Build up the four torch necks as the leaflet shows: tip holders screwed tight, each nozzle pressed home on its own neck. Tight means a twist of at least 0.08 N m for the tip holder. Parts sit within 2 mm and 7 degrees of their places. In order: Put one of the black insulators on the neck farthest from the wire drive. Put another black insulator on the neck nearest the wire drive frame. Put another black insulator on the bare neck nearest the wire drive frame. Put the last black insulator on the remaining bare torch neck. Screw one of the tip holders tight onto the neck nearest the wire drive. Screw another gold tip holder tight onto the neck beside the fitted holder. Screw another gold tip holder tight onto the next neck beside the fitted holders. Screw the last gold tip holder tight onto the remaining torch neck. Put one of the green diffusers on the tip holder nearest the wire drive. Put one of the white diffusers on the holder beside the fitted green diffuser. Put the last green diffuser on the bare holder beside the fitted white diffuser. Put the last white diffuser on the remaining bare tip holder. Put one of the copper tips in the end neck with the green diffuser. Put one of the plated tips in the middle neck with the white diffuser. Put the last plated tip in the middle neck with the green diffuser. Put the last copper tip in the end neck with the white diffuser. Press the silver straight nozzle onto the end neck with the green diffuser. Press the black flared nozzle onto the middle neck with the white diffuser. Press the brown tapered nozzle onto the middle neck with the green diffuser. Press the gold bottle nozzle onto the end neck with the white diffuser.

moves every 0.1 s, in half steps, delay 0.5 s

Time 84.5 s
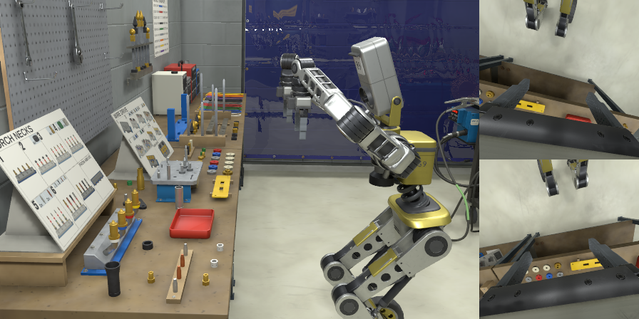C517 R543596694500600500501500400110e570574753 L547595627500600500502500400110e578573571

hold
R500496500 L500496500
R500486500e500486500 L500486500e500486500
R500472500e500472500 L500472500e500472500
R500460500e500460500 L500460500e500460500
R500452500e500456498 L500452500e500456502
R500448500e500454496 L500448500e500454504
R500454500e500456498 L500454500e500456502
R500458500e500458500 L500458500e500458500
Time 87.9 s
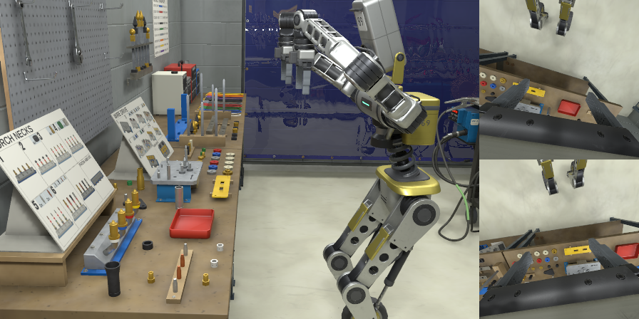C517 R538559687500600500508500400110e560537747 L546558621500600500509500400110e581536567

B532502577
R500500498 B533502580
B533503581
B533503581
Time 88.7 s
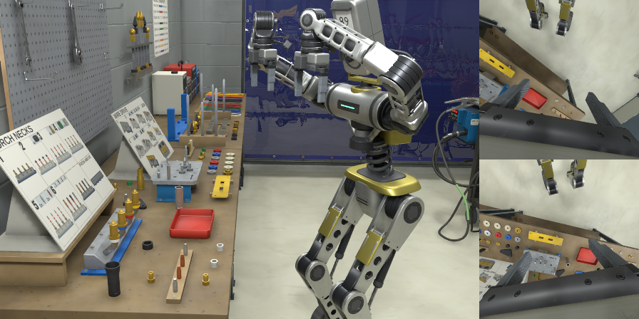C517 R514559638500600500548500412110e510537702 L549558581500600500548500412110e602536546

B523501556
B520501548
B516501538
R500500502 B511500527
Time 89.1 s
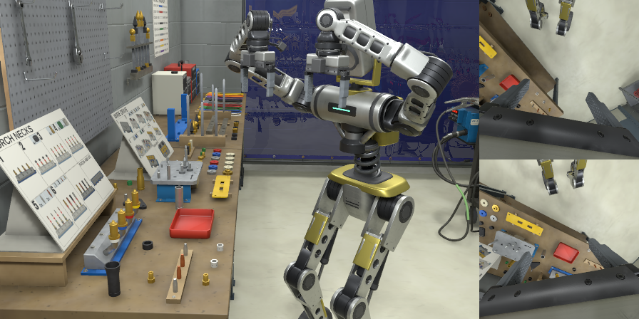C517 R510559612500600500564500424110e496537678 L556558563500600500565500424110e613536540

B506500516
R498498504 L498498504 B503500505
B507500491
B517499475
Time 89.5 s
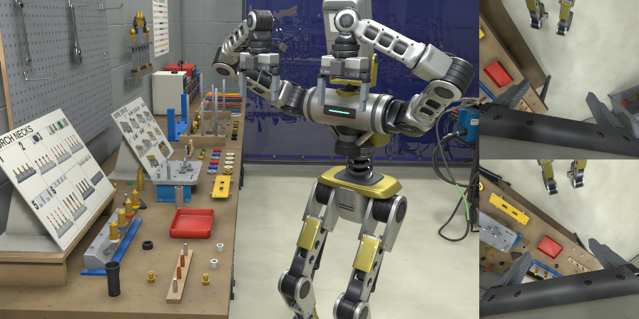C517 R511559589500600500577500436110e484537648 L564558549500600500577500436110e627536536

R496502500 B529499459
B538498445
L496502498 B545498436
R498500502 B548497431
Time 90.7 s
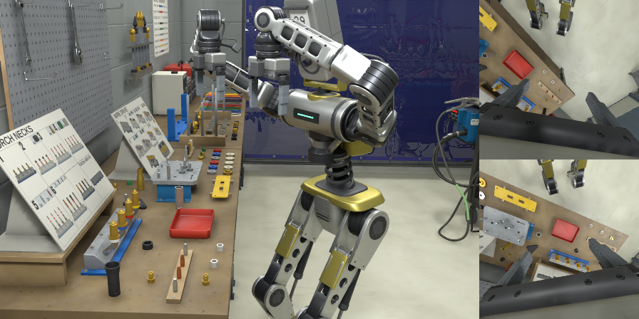C517 R470559596500600500552500415110e464537660 L508558540501600500552500415110e563536507

hold
hold
hold
hold
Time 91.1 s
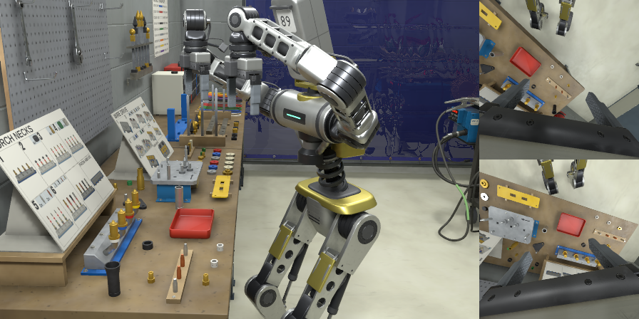C517 R465559598501600500547500412110e462537663 L499558541501600500548500412110e552536505

L488516499500500500460e500498502
L472536500500500500460e498496504
L456558503500500500460e492494507
L444574502500500500478e478506507
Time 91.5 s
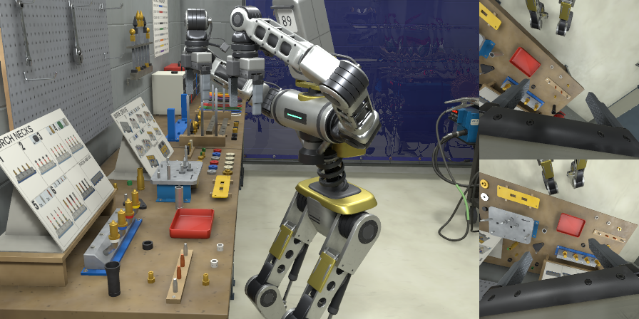C517 R465559598500600500548500412110e462537663 L500558541500600500548500412110e553536505

L436586502e462522506
L434590502e454534505
L438586504502492498500e453532509
L444578504502480496500
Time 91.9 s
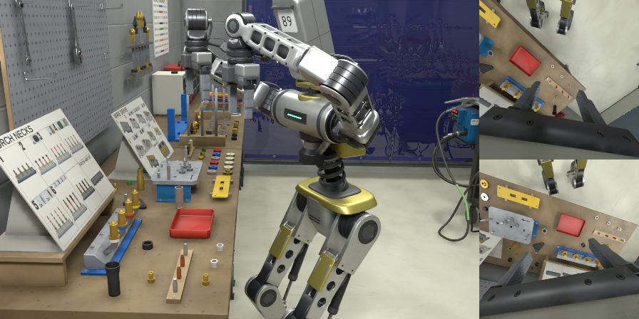C517 R465559598500600500548500412110e462537663 L495565541501600500548500412061e552535506

L450570505506462492500
L454564505511446489500
L456562505513438489500
L453562507513438491500
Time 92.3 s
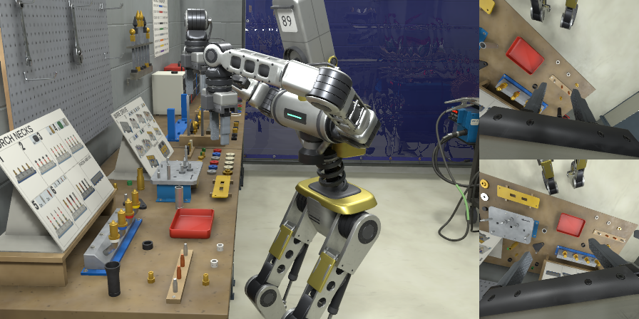C517 R465559598500600500548500412110e462537663 L481583541502600501550500413048e543541508

L453562509515440491500
L451562509516440493500
L451562509518438495500
L451562509518438497500
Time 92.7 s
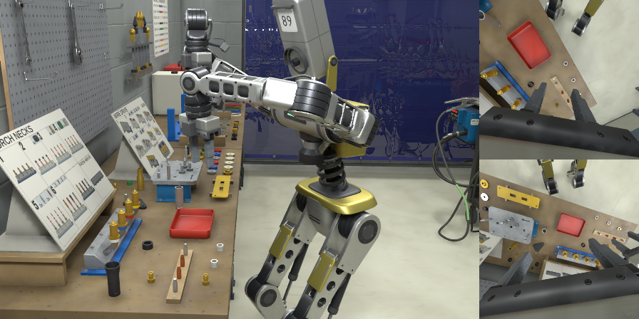C517 R465559598500600500548500412110e462537663 L471598542508599509577500436048e534548511

L449560507518440499500
L447560507518440501500
L446560505518438503500
L446560505518438505500
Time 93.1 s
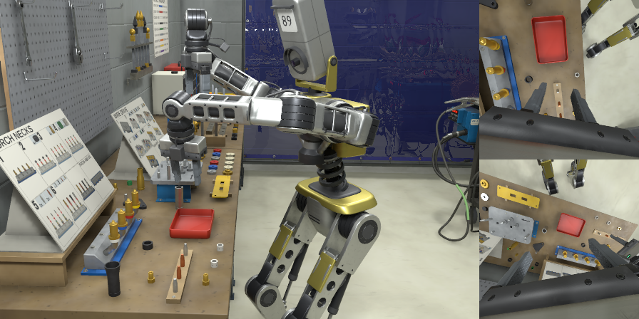C517 R465559598500600500548500412110e462537663 L460611544506597524597500476048e527557513

L446560503518438507500
L446560501515440509500
L446562499515440511500
L448562499513440513500
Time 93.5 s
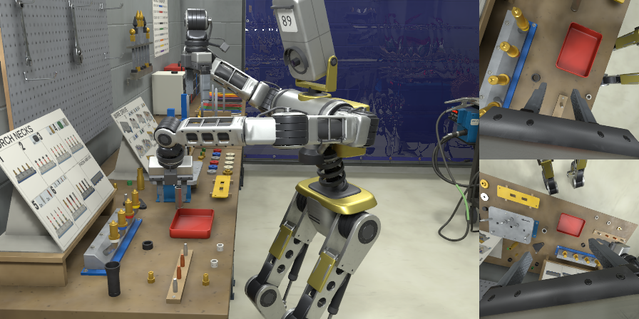C517 R465559598500600500548500412110e462537663 L449624545492593537598500521048e525566514

L464556500511448513500
L480544501507460510500
L492528497504476506500
L498514500
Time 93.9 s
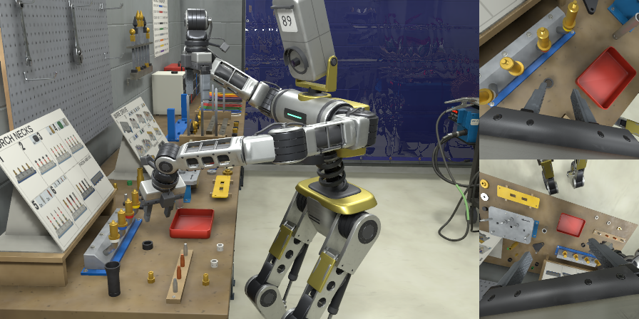C517 R465559598500600500548500412110e462537663 L438637546470587540579499562048e524575514

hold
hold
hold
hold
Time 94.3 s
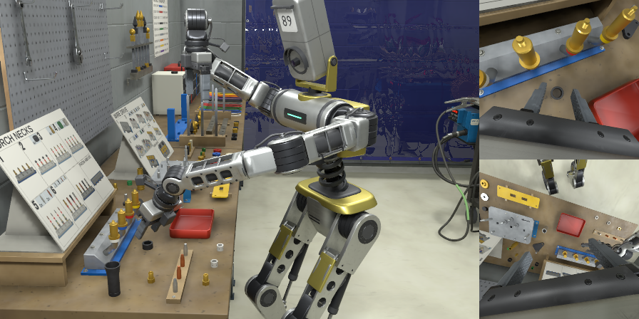C517 R465559598500600500548500412110e462537663 L432647545453582533556499583048e525579513

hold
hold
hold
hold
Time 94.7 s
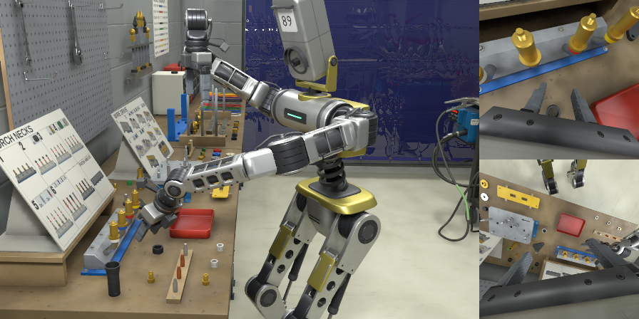C517 R465559598500600500548500412110e462537663 L432648545453582533556500583048e525579513

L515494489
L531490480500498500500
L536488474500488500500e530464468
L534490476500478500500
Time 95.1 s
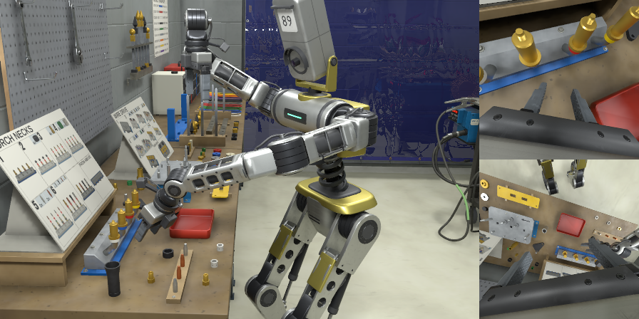C517 R465559598500600500548500412110e462537663 L432647545453582533556500583048e525579513

L532490476500470500500
L532492476500464500500
L532492476500460500500e514448495
L529494478502460500500e517472491
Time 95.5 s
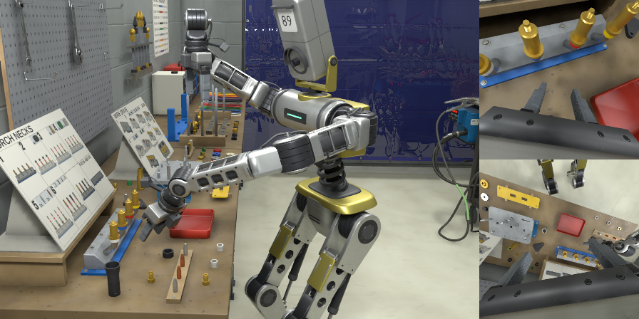C517 R465559598500600500548500412110e462537663 L437646542451582531553500585048e529575508

L523506479502462498500e515498489
L517516483500466498500e509516491
L509516491500478500500e505524492
L502510496e504516494
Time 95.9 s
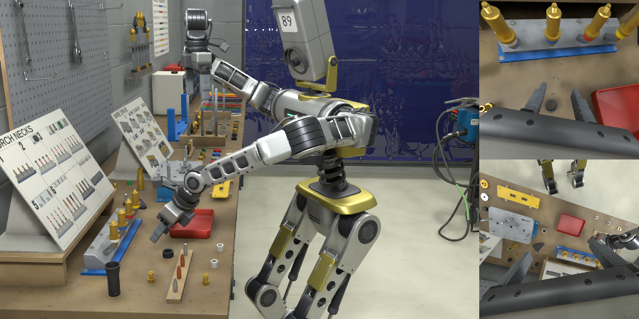C517 R465559598500600500548500412110e462537663 L444644537445582517531500595048e534564506

Le500510498
hold
hold
hold
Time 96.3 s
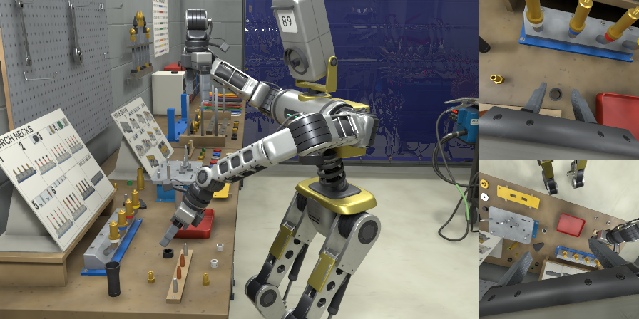C517 R465559598500600500548500412110e462537663 L448646534442582505508500600048e536565504

L500512500
L500524500
L500532500
L500532500
L500524500
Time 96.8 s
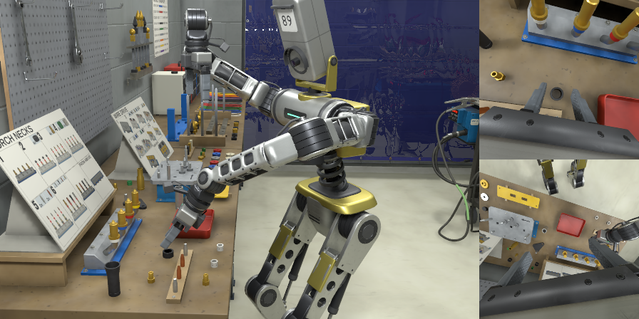C517 R465559598500600500548500412110e462537663 L448647534442582505507500600048e536566503

L502516500
hold
hold
hold
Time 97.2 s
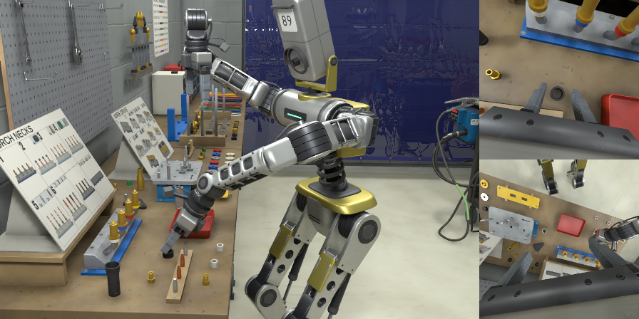C517 R465559598500600500548500412110e462537663 L448652533442582505508500600048e535570504

L500500500500500500472
hold
hold
hold
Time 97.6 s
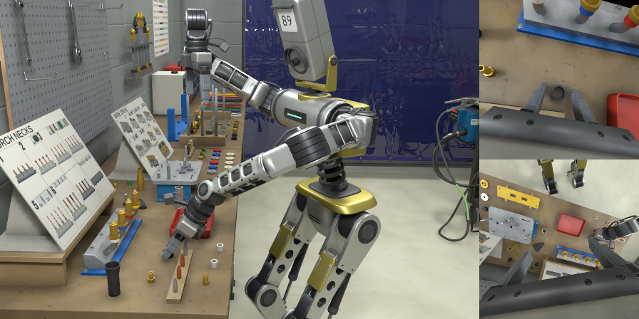C517 R465559598500600500548500412110e462537663 L448654534442582505508500600048e535572504

L500492500
L498474500500498500500
L492452497
L484436495500498500500e502454504
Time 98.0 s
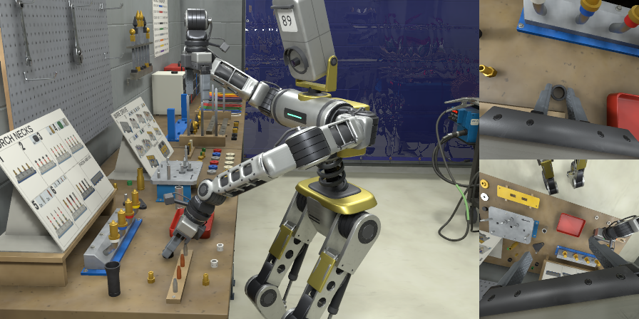C517 R465559598500600500548500412110e462537663 L448654533442582505508500600028e535572504

L482438493
L484452495500498500500
L490472497
hold
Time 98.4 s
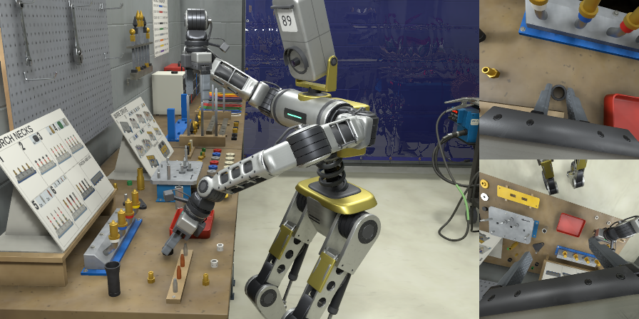C517 R465559598500600500548500412110e462537663 L447649533442581504507500600028e536569503

hold
hold
L498482498
L490464495500498500500
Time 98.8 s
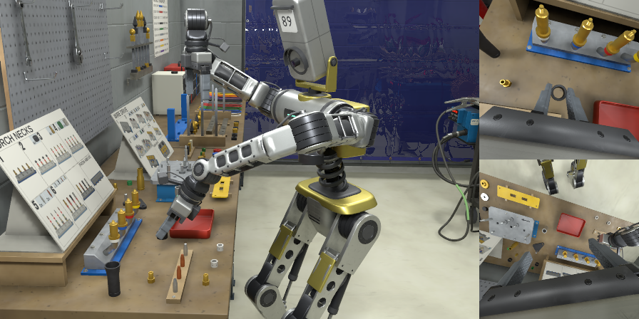C517 R465559598500600500548500412110e462537663 L444639532442581504505499600028e536563504

L469448486
L443442476500496498500
L426440469500494498500
L418446467500494500500
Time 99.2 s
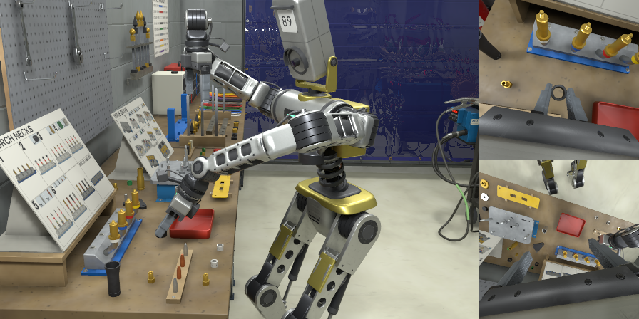C517 R465559598500600500548500412110e462537663 L444638532442581504505499600028e536562504

L416450467498496502500
L422458469498496502500
L443484478
L467512486500496502500
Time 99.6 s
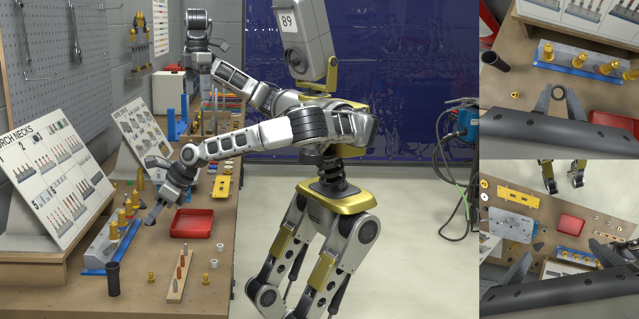C517 R465559598500600500548500412110e462537663 L434626527443582502502499600028e532560508

L485520491
L494512496
hold
L500502500
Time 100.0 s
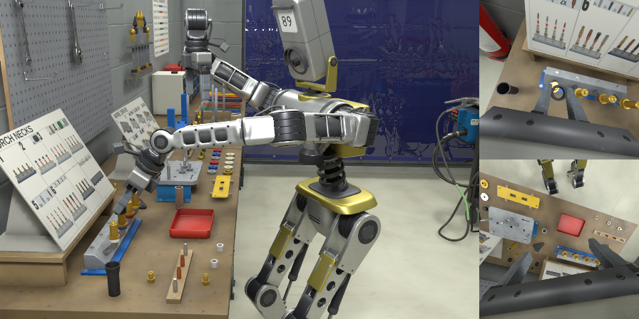C517 R465559598500600500548500412110e462537663 L419617522443582501500499600028e524563516

L500502500
hold
hold
L500500500
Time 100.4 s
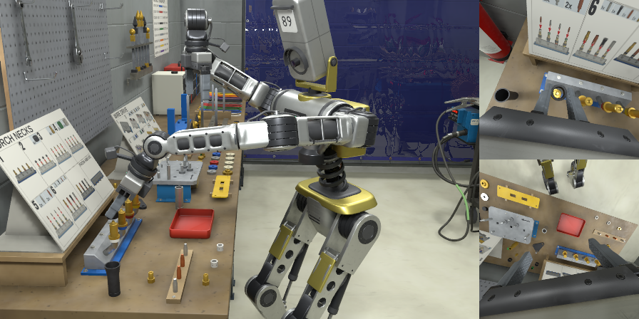C517 R465559598500600500548500412110e462537663 L416621520442581500499499600028e520567520

L500502500
L500510500
L502518500
L502522500
L500522500
L500524500
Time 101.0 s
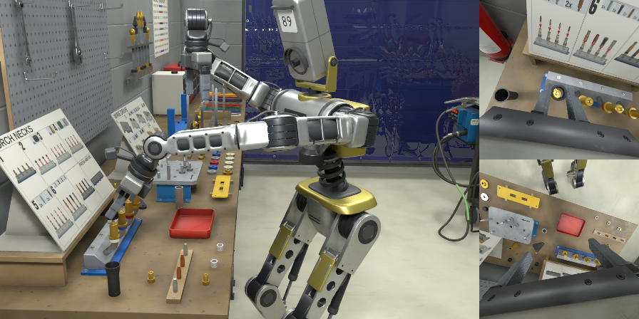C517 R465559598500600500548500412110e462537663 L416621520442581500499500600028e520567520

L500528500
L500530500
L500530500
L500522498
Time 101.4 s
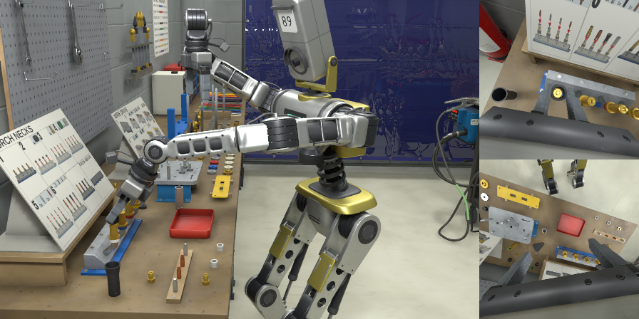C517 R465559598500600500548500412110e462537663 L416625520442581500499499600028e520569519

L500514498
L500508500
hold
hold
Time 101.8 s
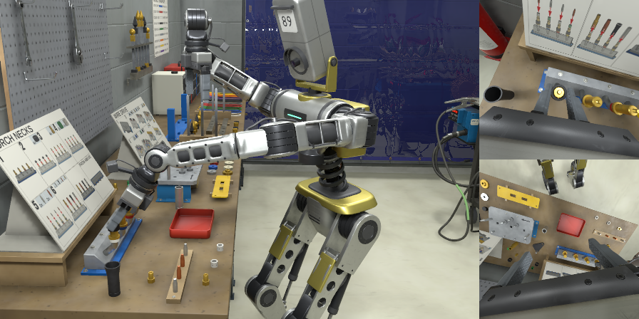C517 R465559598500600500548500412110e462537663 L416631520442581500499499600028e519573520

R487512509500508498460e501498514 L500500500500500500519
R475526520502518498460 L500498500
R464536534502538494460 L498480502
R457544539503554492470 L502458502500500498500
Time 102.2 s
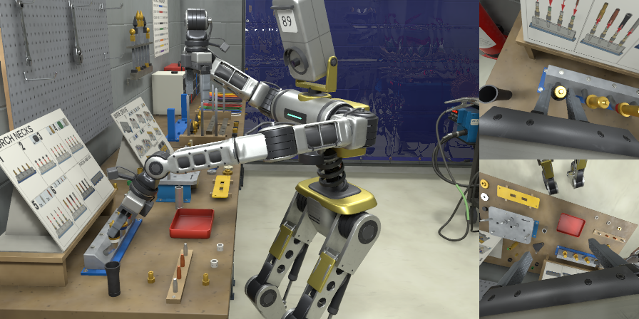C517 R465559598500600500548500412110e462537663 L416633520442581500499500600028e519574520

R451548543501562490500 L514436501501500492500
R449550543501564490500 L532426500499500488500
R449550541499564490500 L568444502499500484500
R449548539499562492500e501526546 L600472504501500480500e560440446
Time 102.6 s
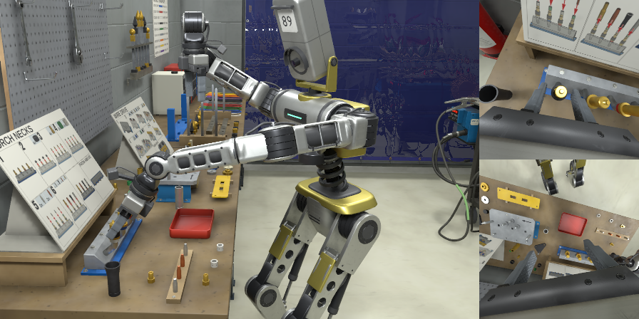C517 R462562601501600501539500408068e461539667 L416633520442581499499500600047e519573520

R452548537499562492500e503524544 L614492503501500478500
R451546539497562492500e505526544 L616498505499500478500
R449548539495562492500e505530544 L616500505499500478500
R447548539495562492500e507528543 L616496503502500476500
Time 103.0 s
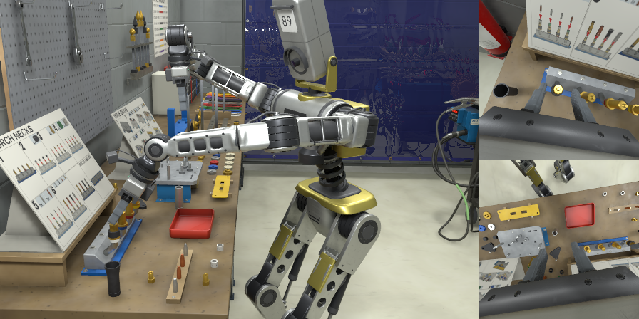C517 R451573610509600499494500400047e459546677 L421619521447585499499500600047e524563516

R448548537494564494500 L616496503502500476500
R446548537492564494500 L616496503501500478500
R448548537492562495500 L616496505501500478500
R445546539492562495500 L616496505500500476500
